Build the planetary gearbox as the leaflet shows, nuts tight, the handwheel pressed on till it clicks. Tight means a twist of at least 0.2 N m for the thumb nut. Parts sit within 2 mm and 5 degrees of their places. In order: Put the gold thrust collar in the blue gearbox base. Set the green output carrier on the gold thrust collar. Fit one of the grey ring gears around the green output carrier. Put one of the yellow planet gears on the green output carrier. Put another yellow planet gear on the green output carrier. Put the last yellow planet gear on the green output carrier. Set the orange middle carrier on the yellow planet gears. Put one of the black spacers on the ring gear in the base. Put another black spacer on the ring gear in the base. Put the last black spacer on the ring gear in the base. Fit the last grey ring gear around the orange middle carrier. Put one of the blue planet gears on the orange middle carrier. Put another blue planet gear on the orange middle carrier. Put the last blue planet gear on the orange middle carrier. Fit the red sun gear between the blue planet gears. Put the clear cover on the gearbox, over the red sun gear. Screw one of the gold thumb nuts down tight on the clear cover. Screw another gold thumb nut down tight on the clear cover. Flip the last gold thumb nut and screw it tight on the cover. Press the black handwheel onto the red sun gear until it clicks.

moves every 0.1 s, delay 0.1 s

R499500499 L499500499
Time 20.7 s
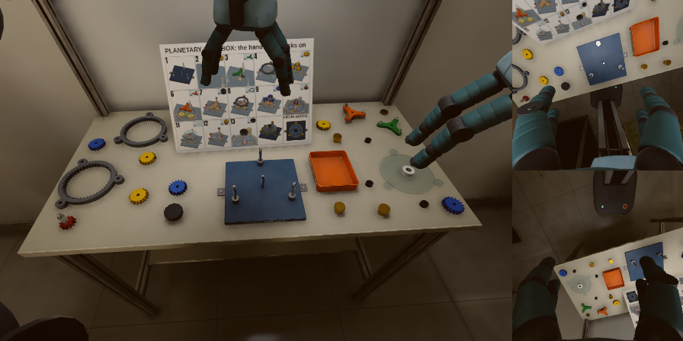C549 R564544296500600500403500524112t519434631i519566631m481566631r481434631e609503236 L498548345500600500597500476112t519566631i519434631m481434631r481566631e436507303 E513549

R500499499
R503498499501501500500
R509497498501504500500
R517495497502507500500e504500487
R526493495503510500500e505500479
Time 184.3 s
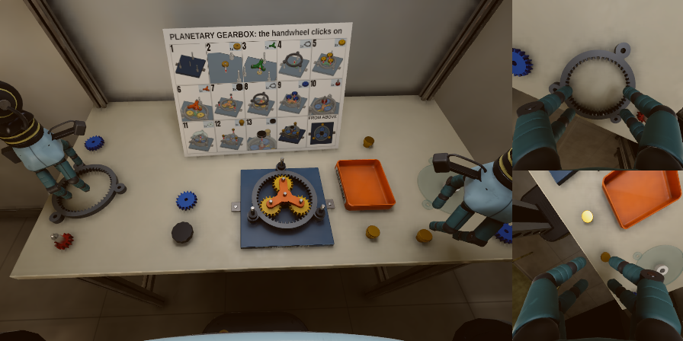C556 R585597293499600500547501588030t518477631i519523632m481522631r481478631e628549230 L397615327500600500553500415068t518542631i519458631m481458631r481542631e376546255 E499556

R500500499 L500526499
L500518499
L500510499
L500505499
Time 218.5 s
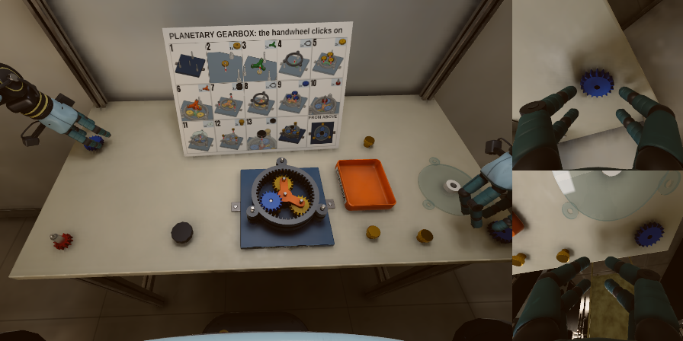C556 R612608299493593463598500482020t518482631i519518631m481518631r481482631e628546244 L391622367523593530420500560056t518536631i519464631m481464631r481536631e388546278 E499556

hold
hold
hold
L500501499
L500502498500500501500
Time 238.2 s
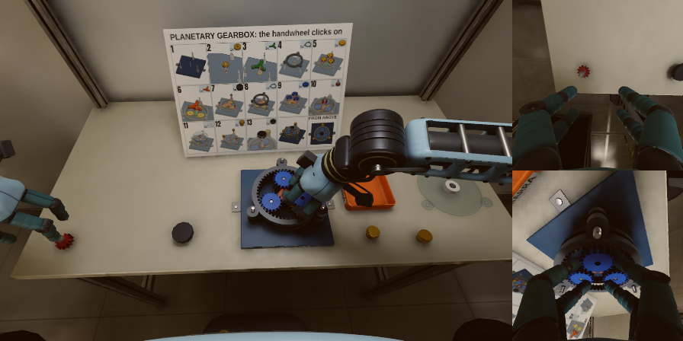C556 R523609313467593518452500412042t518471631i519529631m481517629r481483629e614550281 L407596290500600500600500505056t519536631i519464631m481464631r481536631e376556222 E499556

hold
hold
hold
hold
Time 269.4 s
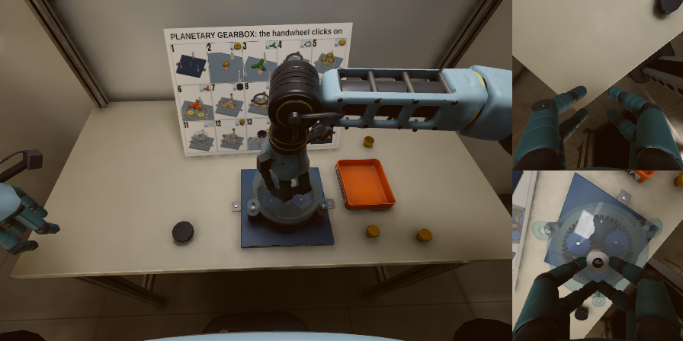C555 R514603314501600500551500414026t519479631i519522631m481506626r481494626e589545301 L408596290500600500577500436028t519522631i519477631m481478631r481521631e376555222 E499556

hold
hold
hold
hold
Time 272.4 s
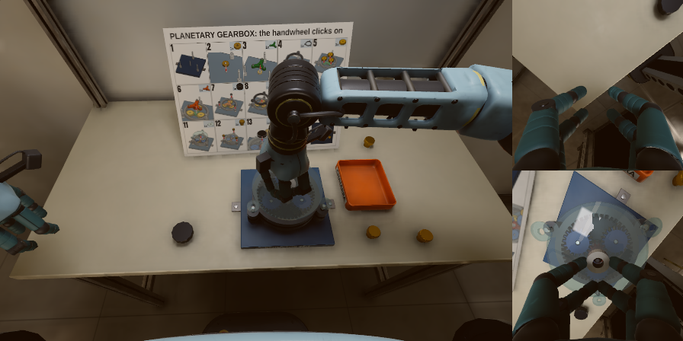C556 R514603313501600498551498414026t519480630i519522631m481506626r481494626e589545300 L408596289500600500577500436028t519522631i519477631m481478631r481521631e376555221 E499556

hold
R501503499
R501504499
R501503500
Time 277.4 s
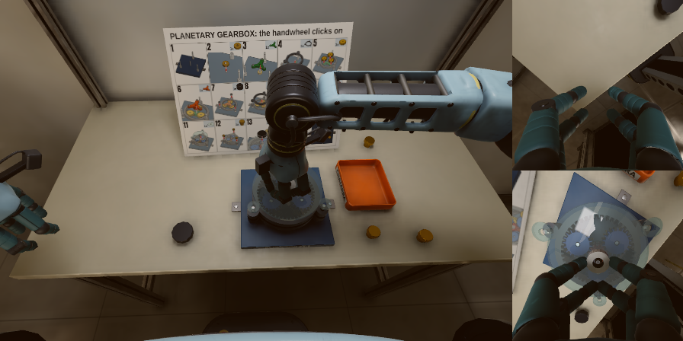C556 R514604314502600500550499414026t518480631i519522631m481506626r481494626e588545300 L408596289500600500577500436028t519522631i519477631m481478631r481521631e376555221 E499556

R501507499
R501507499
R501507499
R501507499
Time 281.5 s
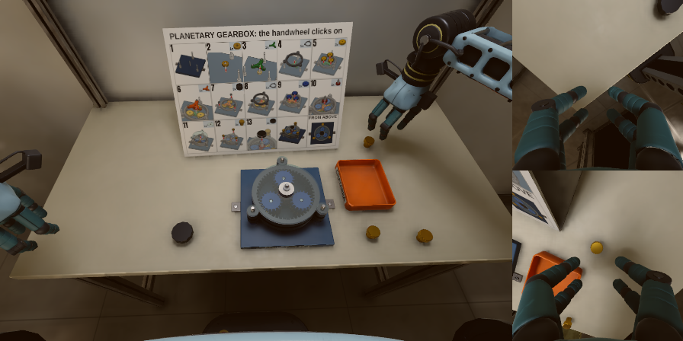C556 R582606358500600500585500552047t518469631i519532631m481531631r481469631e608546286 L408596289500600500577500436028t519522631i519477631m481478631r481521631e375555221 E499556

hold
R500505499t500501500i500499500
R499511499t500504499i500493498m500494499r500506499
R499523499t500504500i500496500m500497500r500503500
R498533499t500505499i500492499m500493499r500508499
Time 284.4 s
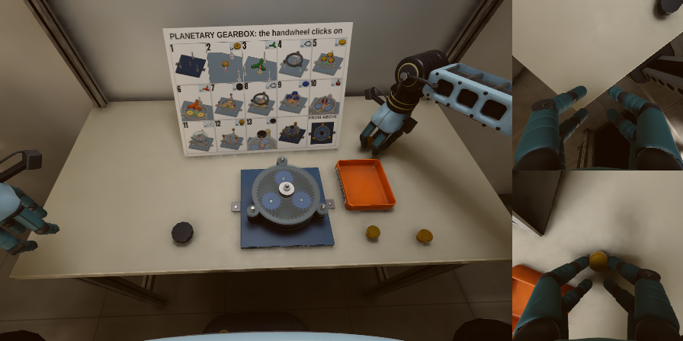C556 R582624358499600500585501552023t518481632i519521632m481516631r481484631e607553287 L408596289500600500577500436028t519522631i519477631m481478631r481521631e375555221 E499556

Rt500512497i500484495m500489496r500511496
Rt500516494i500478491m500484492r500516492
Ri500476491m500485493r500515493
Rr500510495
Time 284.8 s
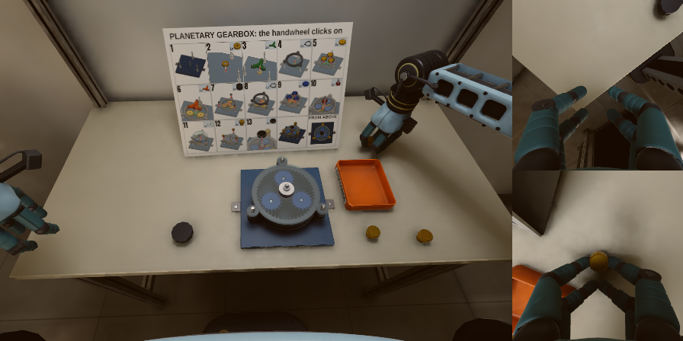C556 R582624358499600500585501552020t518484631i519520632m481506627r481494627e607553287 L408596289500600500577500436028t519522631i519477631m481478631r481521631e375555221 E499556

Rt500514495
Rm500492496
hold
hold
R500492499
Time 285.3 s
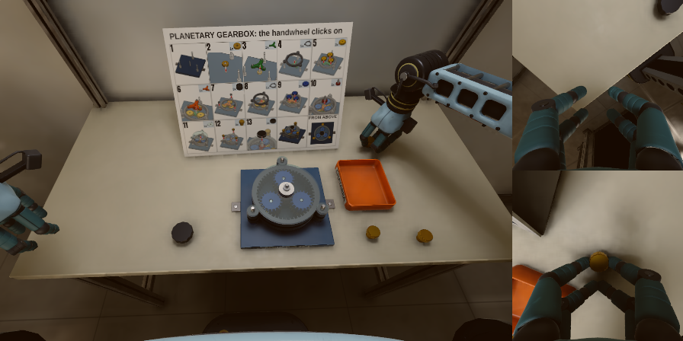C556 R582624358499600500585501552020t518484631i519520632m481506627r481494627e607553287 L408596289500600500577500436028t519522631i519477631m481478631r481521631e375555221 E499556

R498483498500499500500
R488468495500489500500
R474458490500477500500
R457455485501462500500
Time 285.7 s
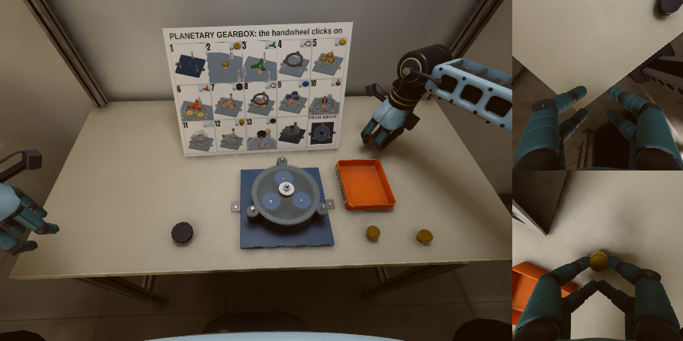C556 R581620358499600500584501554020t518484631i519520632m481506627r481494627e607551287 L408596289500600500577500436028t519522631i519477631m481478631r481521631e375555221 E499556

R443458481501452500500
R434465478500445500500
R429470476500442499500 L500500499
R427475475500441499500e477489518
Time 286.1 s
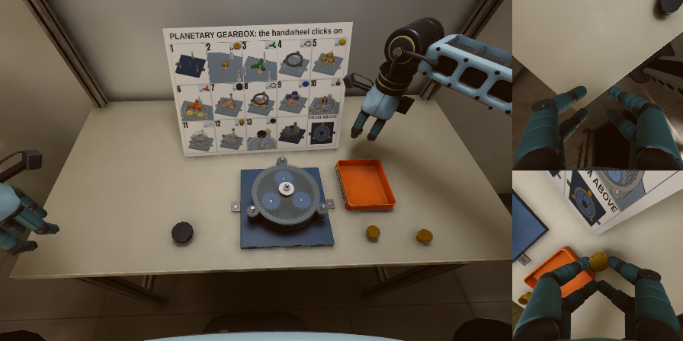C556 R565606353499600501550499586020t518484631i519520632m481506627r481494627e607547288 L408596289500600500577500436028t519522631i519477631m481478631r481521631e375555221 E499556

R426479474500441500500e472488521
R426483474499441500500e468491522
R428487475499445500500e463494523
R435493477500457500500
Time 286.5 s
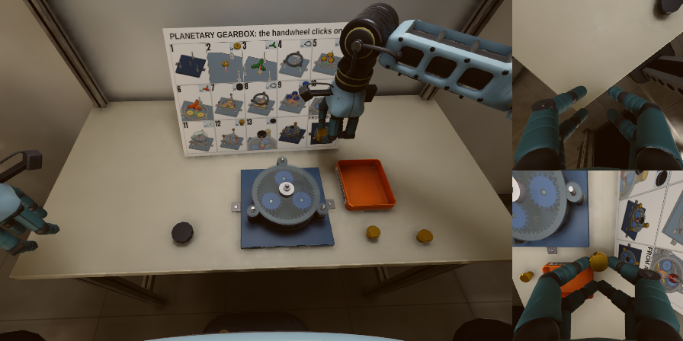C556 R542599346500600501487499599020t518484631i519520632m481506627r481494627e599543294 L408596289500600500577500436028t519522631i519477631m481478631r481521631e375555221 E499556

R446500481500471501500
R465506487
R482511492
R495510496
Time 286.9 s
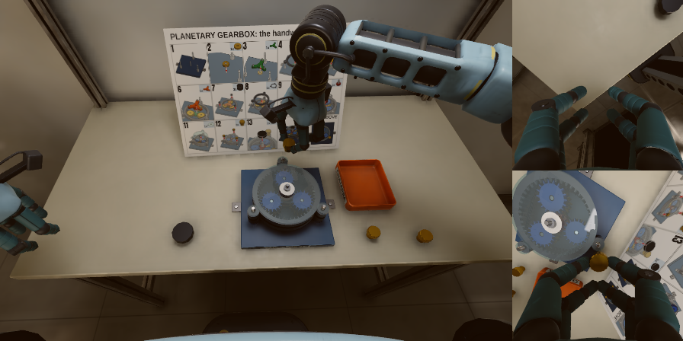C556 R523598339500600500449500586020t518484631i519520632m481506627r481494627e589543300 L408596289500600500577500436028t519522631i519477631m481478631r481521631e376555221 E499556

R500507498
hold
hold
hold
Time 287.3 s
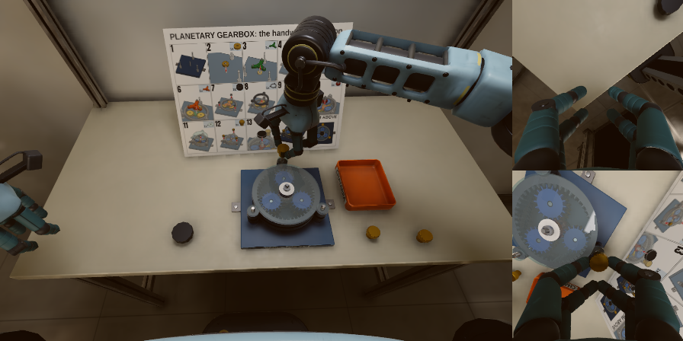C556 R521601339500600500448500586020t518484631i519520632m481506627r481494627e588545300 L408596289500600500577500436028t519522631i519477631m481478631r481521631e376555221 E499556

hold
hold
R502499499
hold
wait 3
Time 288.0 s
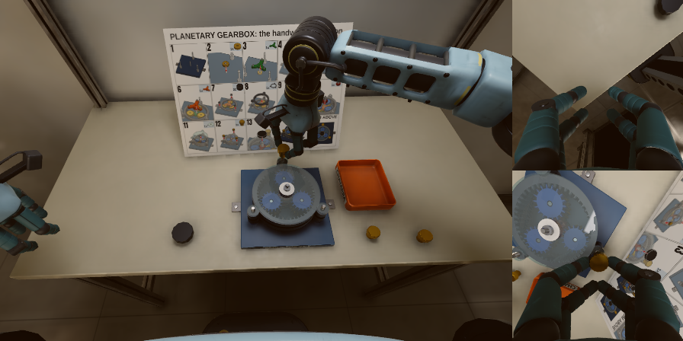C556 R521601339500600500448500586020t518484631i519520632m481506627r481494627e588545300 L408596289500600500577500436028t519522631i519477631m481478631r481521631e376555221 E499556

R502499498
R503499498
R503501498
R502504498
R502506499
R501507499
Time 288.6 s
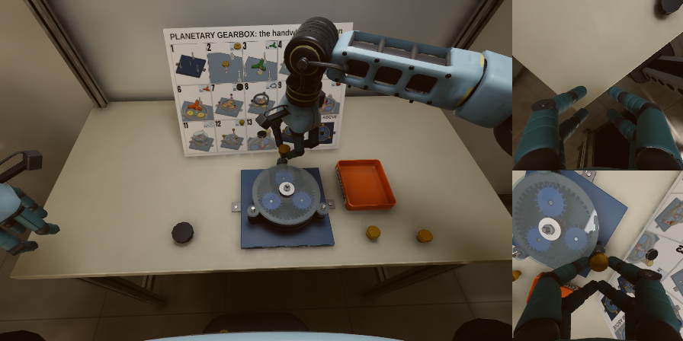C556 R522602339499600500448499586020t518484631i519520632m481506627r481494627e588545300 L408596289500600500577500436028t519522631i519477631m481478631r481521631e376555221 E499556

R501507499
R501507499
R501507499
R501505499500499500500
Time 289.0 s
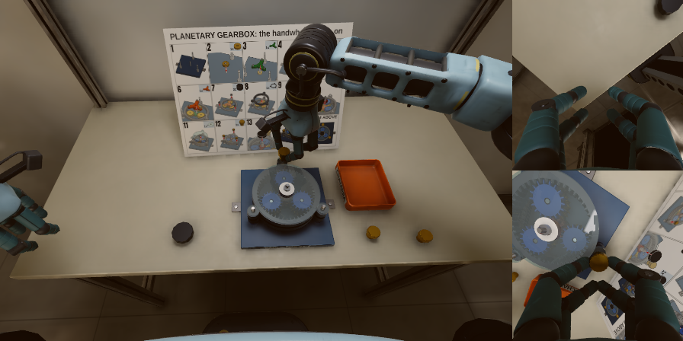C556 R522604339500600500448500586020t518484631i519520632m481506627r481494627e588546300 L408596289500600500577500436028t519522631i519477631m481478631r481521631e376555221 E499556

Rt500513495i500476489
hold
R502500498500500500500
R502499499
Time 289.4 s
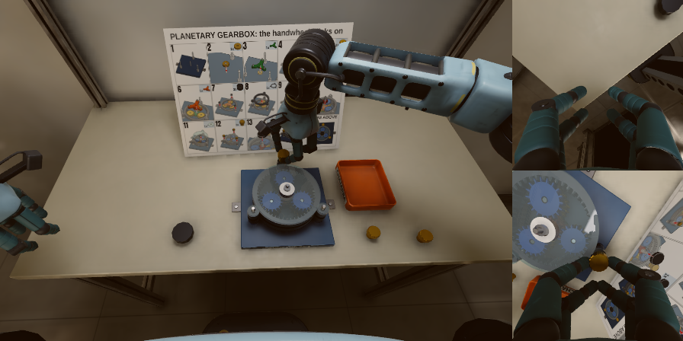C556 R522605338500600500448500585020t518484631i519520632m481506627r481494627e588547300 L408596289500600500577500436028t519522631i519477631m481478631r481521631e376555221 E499556

hold
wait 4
R502499497500511500500t500514495i500475489m500490495r500510495
R503499495500524500500
R503499492500544500500i500474489
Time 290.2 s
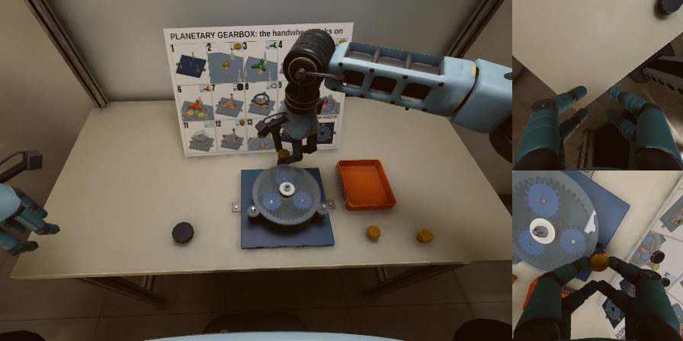C556 R522606338500600500452500588020t518484631i519520631m481506627r481494627e589547300 L408596289500600500577500436028t519522631i519477631m481478631r481521631e376555221 E499556

R502499489500559500500
R500499487499569500500i500475489
R498499487499574500500r500509495
R496499488499575500500
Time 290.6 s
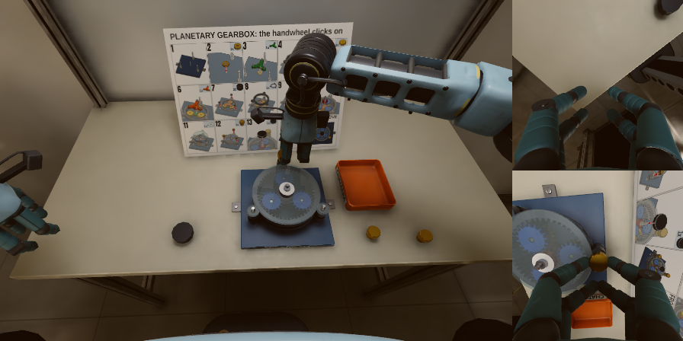C556 R522606335500600500514500599020t518483631i519520631m481506627r481494627e590547299 L408596289500600500577500436028t519522631i519477631m481478631r481521631e376555221 E499556

R494499489500576500500i500476490m500491496r500509496
R492499491500575500500
R490499493500576501500e493500503
R489499496500575501500e491498504
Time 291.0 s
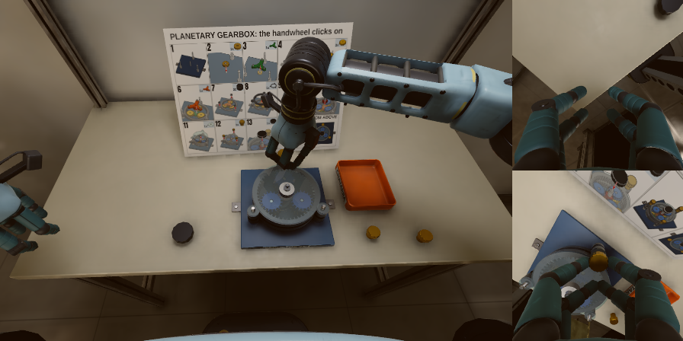C556 R520606332501600500583500555020t518483631i519520631m481506627r481494627e589548300 L408596289500600500577500436028t519522631i519477631m481478631r481521631e376555221 E499556

R489499499500575501500t500514495m500492496r500508496
R489499501500575500500t500513495i500477490
R490499504500576500500m500493496r500507496
R491499506500576500500i500478491
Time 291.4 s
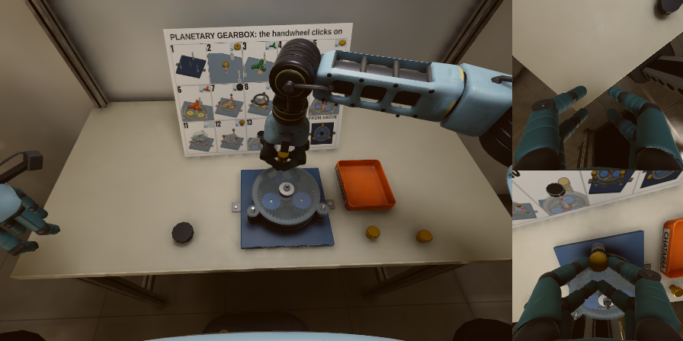C556 R516606332500600500597500475020t518483631i519520631m481506628r481494628e586548301 L408596289500600500577500436028t519522631i519477631m481478631r481521631e376555221 E499556

R493499508500576500500
R495499510500575500500
R497499511500575500500t501514495i500476490m500492496r500508496
R500499512501575500500
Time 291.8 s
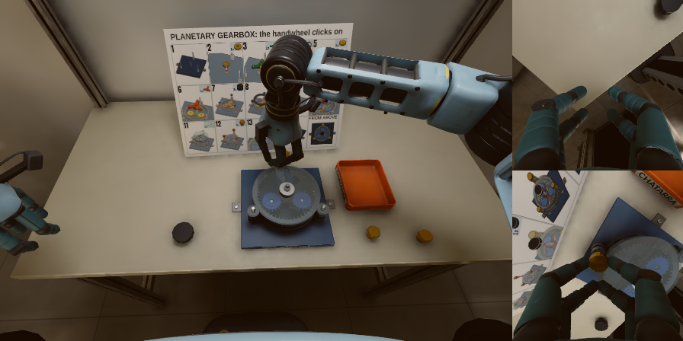C556 R513606335500600499545499411020t518483631i519520631m481506627r481494627e583548302 L408596289500600500577500436028t519522631i519477631m481478631r481521631e376555221 E499556

R502499512501576500500
R505499511501576500500
R508499510500576500500e500499500
R510499509500575500500e503498499
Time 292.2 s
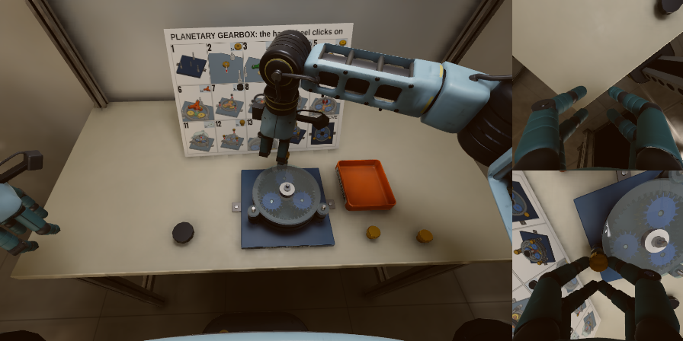C556 R513606339500600500463500407020t519483631i519520631m481506627r481494627e581549303 L408596289500600500577500436028t519522631i519477631m481478631r481521631e376555221 E499556

R512499507500575500500e504498499
R513499504500575500500
R514499502500574500500
R513499500500566500500
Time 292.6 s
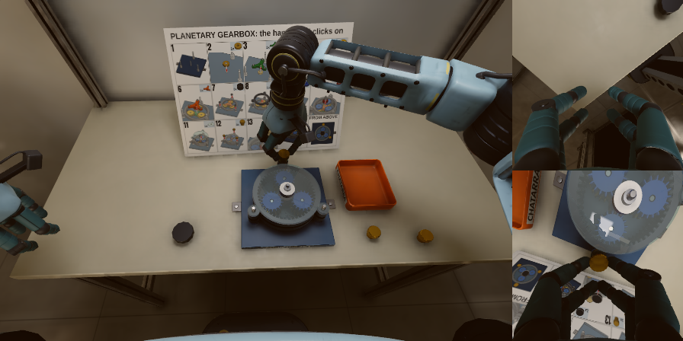C556 R516605341500600500406500466020t519483631i519520631m481506627r481494627e583548302 L408596289500600500577500436028t519522631i519477631m481478631r481521631e376555221 E499556

R511499498500554500500t500513496i500477491r500507497
R508499498500535500500
hold
Rt500512496i500478491m500494497
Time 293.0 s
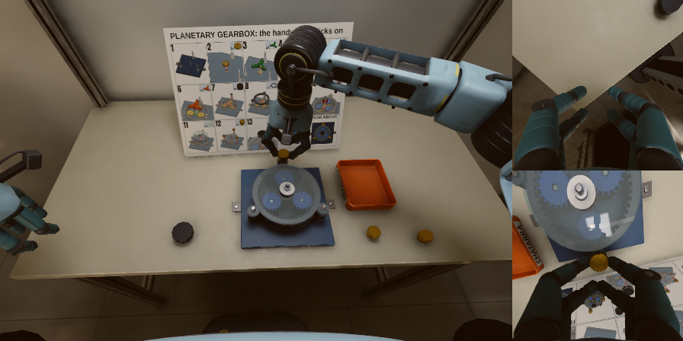C556 R519605341500600500403500523020t519484632i519520632m481506627r481494627e585549301 L408596289500600500577500436028t519522631i519477631m481478631r481521631e376555221 E499556

Rt500511496i500479492m500495498r500505498
R502499499500500500500t500510496i500480492m500496498r500504498
Rt500509497i500481493m500497499r500503499
Ri500482493
R502500499500499500500t500505498i500491497m500498499r500501499
R502500499500496500500t500501500i500499500m500499500r500501500
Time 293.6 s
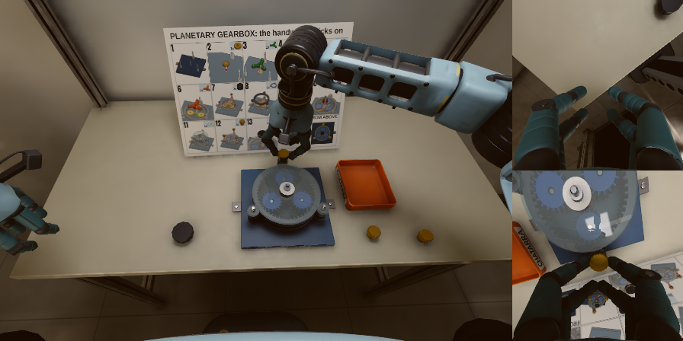C556 R519605341500600500403500526021t519483632i519520632m481507628r481494628e585549301 L408596289500600500577500436028t519522631i519477631m481478631r481521631e376555221 E499556

R501500499500491500500t500498500i500502500m500502500r500498500
R499500500500485500500t500496500i500504500m500504500r500496500
R497500500500473500500t500492499i500506499m500510501r500489501
R494500500500459500500i500506499m500512502r500488502
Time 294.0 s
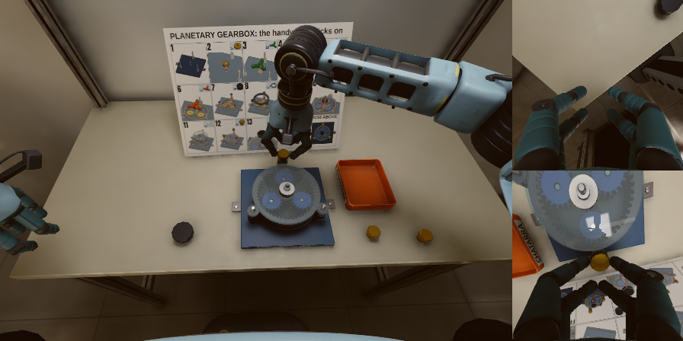C556 R519605341500600500401500516027t519481632i519524632m481509628r481491628e585549301 L408596289500600500577500436028t519522631i519477631m481478631r481521631e376555221 E499556

R492499498500445500500t500496499i500502499m500512502r500488502
R490499496500434500500i500497500m500508502r500492502
R490499494501428500500t500501500m500505501
R491499493501425500500m500503501r500497501
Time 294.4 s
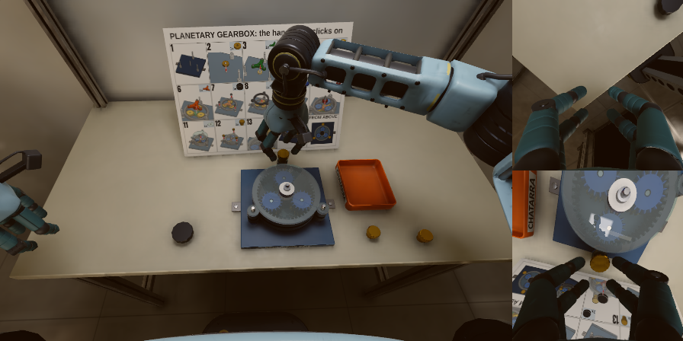C556 R516605341500600500410500456035t519476631i519526631m481521630r481479630e583549302 L408596289500600500577500436028t519522631i519477631m481478631r481521631e376555221 E499556

R492499491501424500500i500498500
R494499489500423500500
R496500488500423500500
R499500487500423500500e501496500
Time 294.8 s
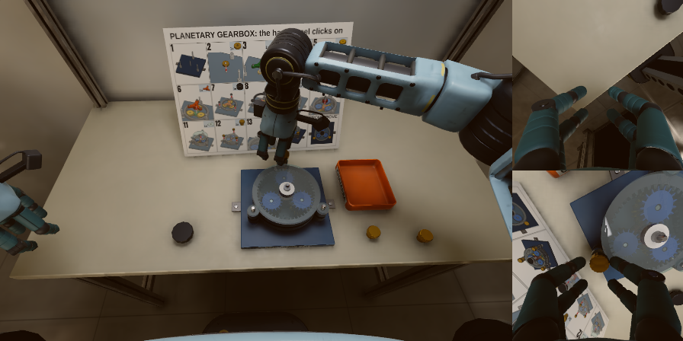C556 R513605338500600500474500404031t519476631i519524631m481523631r481477631e581549303 L408596289500600500577500436028t519522631i519477631m481478631r481521631e376555221 E499556

R502500487500423500500
R504499487500423500500
R507499488500423500500
R509499489500424500500
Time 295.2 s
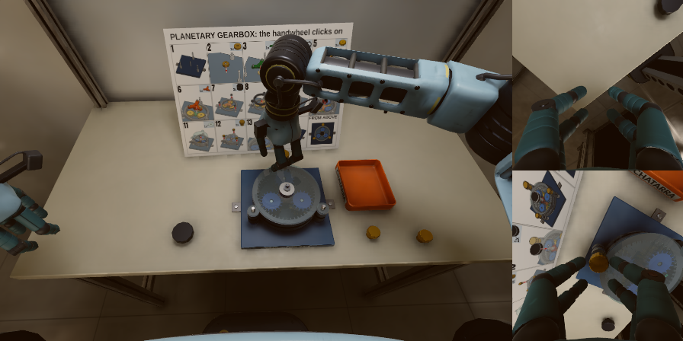C556 R513606334500600500556500417031t519476631i519524631m481523631r481477631e582548302 L408596289500600500577500436028t519522631i519477631m481478631r481521631e376555221 E499556

R511500492500424500500
R512500494500424500500
R513500497500423500500
R513499498500423500500
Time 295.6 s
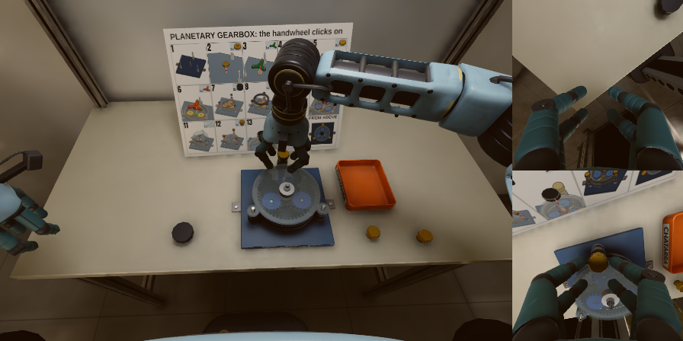C556 R517606332500600500600500499031t519477631i519524631m481523631r481477631e587548301 L408596289500600500577500436028t519522631i519477631m481478631r481521631e376555221 E499556

R513499501500423500500
R512499504500423500500
R511500506500423500500
R509500508500423500500
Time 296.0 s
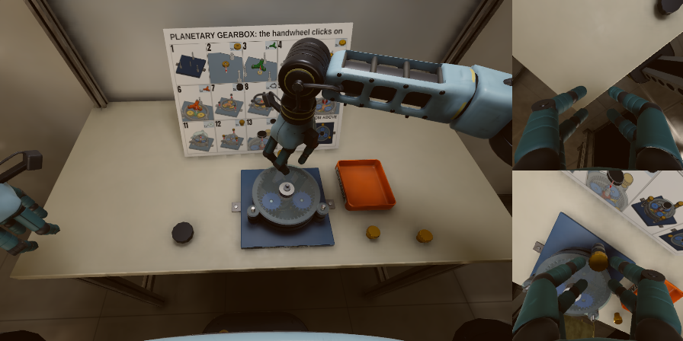C556 R520606333500600500574500568031t519477631i519524631m481523631r481477631e589548300 L408596289500600500577500436028t519522631i519477631m481478631r481521631e376555221 E499556

R507500510500424500500e501495500
R505499511500424500500
R502499512500423500500
R499499511500423500500
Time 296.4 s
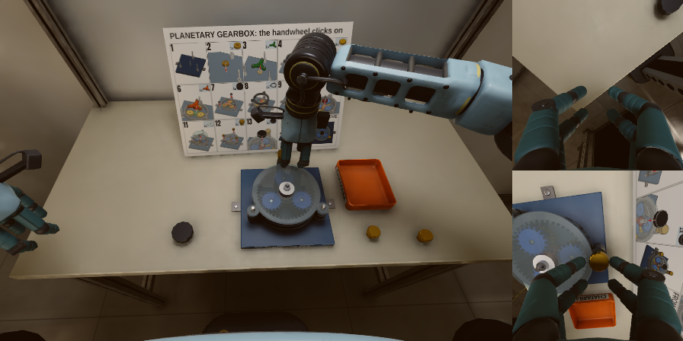C556 R522605336500600500497500600031t519477631i519524631m481523631r481477631e590546300 L408596289500600500577500436028t519522631i519477631m481478631r481521631e376555221 E499556

R497500510500428500500
R497500508501438500500
R497500505501455500500
R498499502501474500500
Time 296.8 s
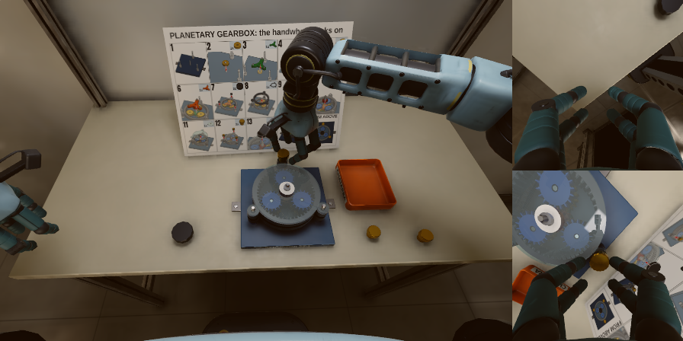C556 R521605340500600500428500569031t519477631i519524631m481523631r481477631e587546300 L408596289500600500577500436028t519522631i519477631m481478631r481521631e376555221 E499556

R500499500500488500500
hold
hold
hold
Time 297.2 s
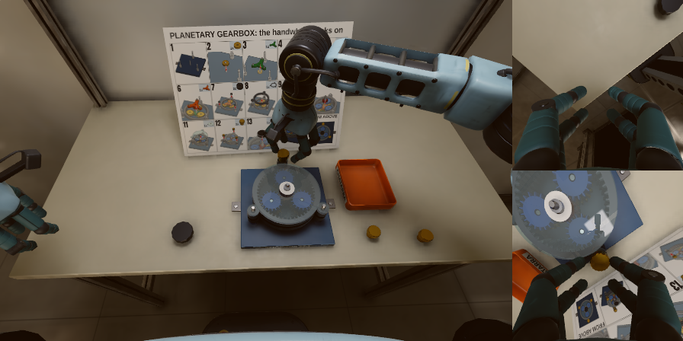C556 R521605340500600500418500557031t519477631i519524631m481523631r481477631e586546301 L408596289500600500577500436028t519522631i519477631m481478631r481521631e376555221 E499556

R501500499500503500500t500505500i500494500m500496500r500504500
R502500498500507500500t500509500
R502500497500514500500t500504500i500499499m500496500r500504500
R504499496500522500500t500505500i500501499m500496500r500504500
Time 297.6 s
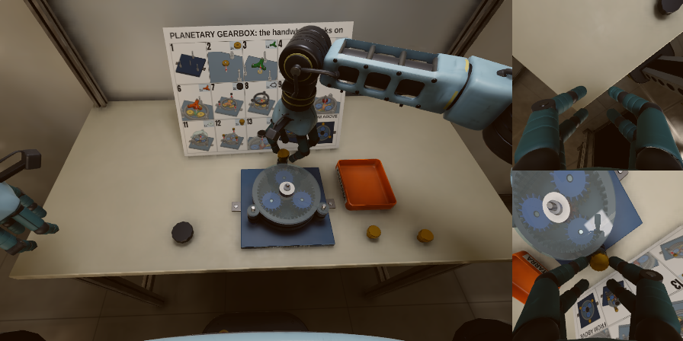C556 R521605340500600500421501562024t519482631i519522632m481520631r481480631e587546301 L408596289500600500577500436028t519522631i519477631m481478631r481521631e376555221 E499556

R505499494500535500500t500499500m500496500r500504500
R505499492500548500500m500496500r500504500
R504500489500561500500t500505498i500492498m500494498r500507498
R503500488500570500500t500517493i500474490m500478489r500523489
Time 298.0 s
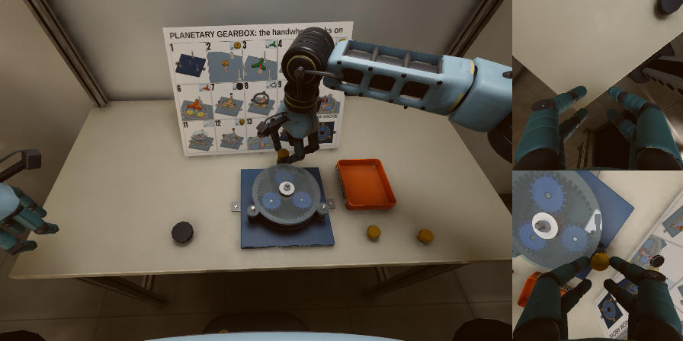C556 R522605338500600500450500587026t519482631i519524631m481516631r481484631e588546300 L408596289500600500577500436028t519522631i519477631m481478631r481521631e376555221 E499556

R501500487500574500500t500527486i500460478m500465477r500535477
R499499487500576501500t500528484i500458474m500466475r500534475e504499498
R496499488500577501500t500527485i500460476m500473481r500526481e500499500
R494499489500577501500t500526486i500461477m500475483r500524483e498498501
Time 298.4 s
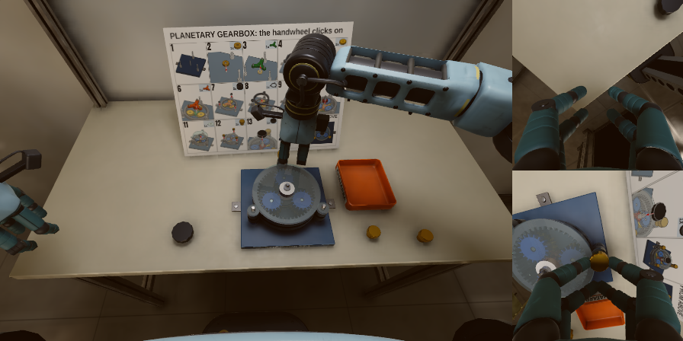C556 R522606335500600500529500596019t519485630i519520630m481505626r481495626e590547299 L408596289500600500577500436028t519522631i519477631m481478631r481521631e376555221 E499556

R492499491500577500500t500525487i500462478m500476484r500524484
R490499493500577500500i500463479m500477485r500523484
R490499496500577500500t500525488i500464480r500523485
R489499498500577501500
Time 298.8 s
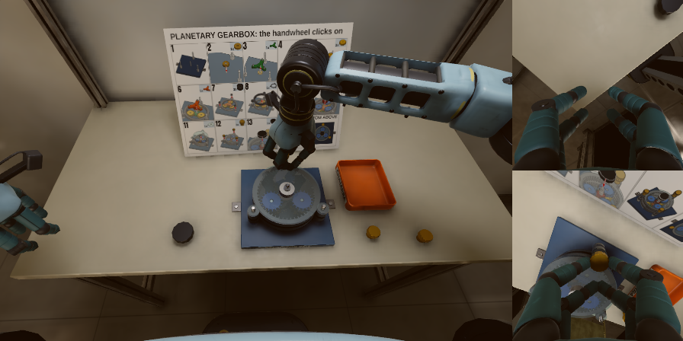C556 R519606332501600500591499540019t518485630i519520630m481505626r481495626e589547300 L408596289500600500577500436028t519522631i519477631m481478631r481521631e376555221 E499556

R489499501500577501500t500524488m500478486r500522486
R490499503500577501500i500465481
R491499506500577500500t500523489i500466482m500479487r500521487
R493499508500577500500
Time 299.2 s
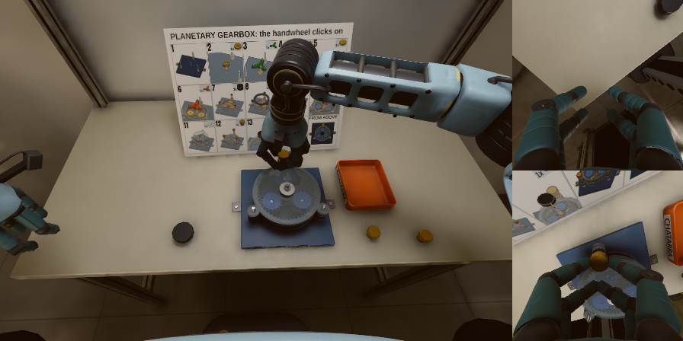C556 R515606332500600500590500457019t518485630i519520630m481505626r481495626e586548301 L408596289500600500577500436028t519522631i519477631m481478631r481521631e376555221 E499556

R495499510500577500500m500480487r500520487e491499503
R498499511500577500500e491499503
R500499511500577500500t501522490i500467483m500480488e494497502
R503499511500577500500e494501502
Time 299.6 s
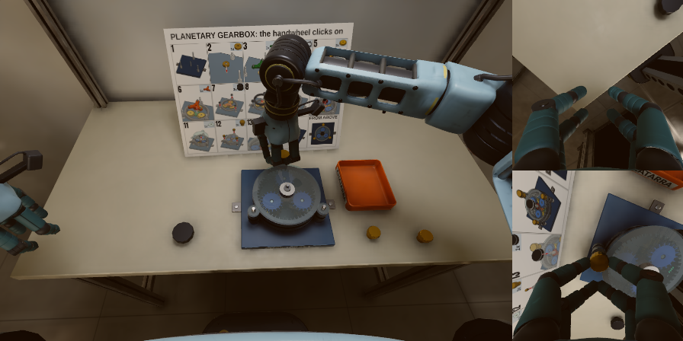C556 R513606336500600499527499404019t518485630i519520630m481505626r481495627e582548302 L408596289500600500577500436028t519522631i519477631m481478631r481521631e376555221 E499556

R506499511500577500500e497502501
R508499510500577500500t500522490m500481488r500519488e500500500
R510499508500577500500i500468484e503499499
R512499506500577500500t500521490m500481489e504499499
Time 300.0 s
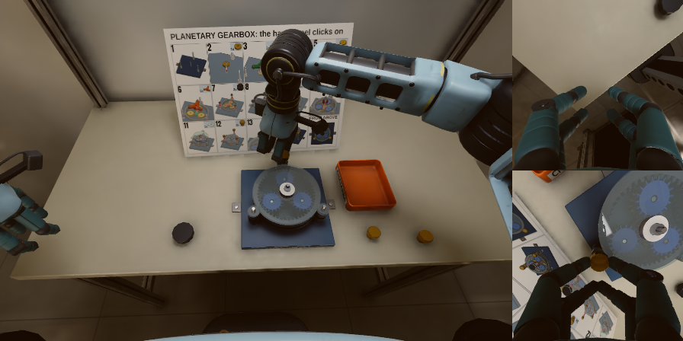C556 R514606339500600500444499417019t519485630i519520630m481505627r481495627e581549302 L408596289500600500577500436028t519522631i519477631m481478631r481521631e376555221 E499556

R513499503500577500500m500482489r500518489e506502498
R514499501500575500500e508503497
R513499499500567500500e508503497
R511499498500555500500e506501498
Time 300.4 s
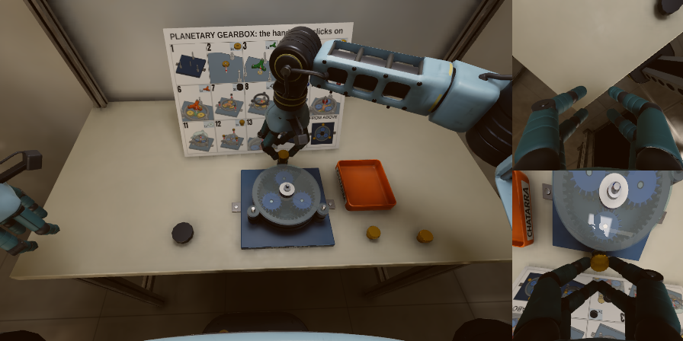C556 R517606341500600500401500487019t519485630i519521631m481505627r481495627e583549302 L408596289500600500577500436028t519522631i519477631m481478631r481521631e376555221 E499556

R507499497500536500500
hold
hold
Rt500520491i500468484
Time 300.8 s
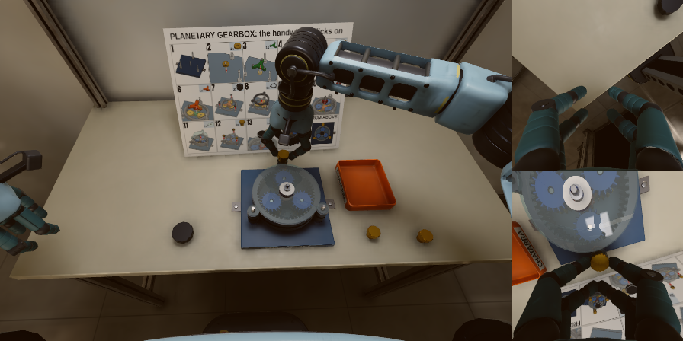C556 R519606341500600500404500527019t519485630i519521631m481505627r481495627e585549301 L408596289500600500577500436028t519522631i519477631m481478631r481521631e376555221 E499556

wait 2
R501499499500498500500t500510496i500483494m500491495r500509495
R501499499500495500500t501500500i500501500m500501500r500501500
R500499500500488500500t500498500i500502500m500502500r500498500
R498500500500480500500t500496500i500504500m500504500r500496500
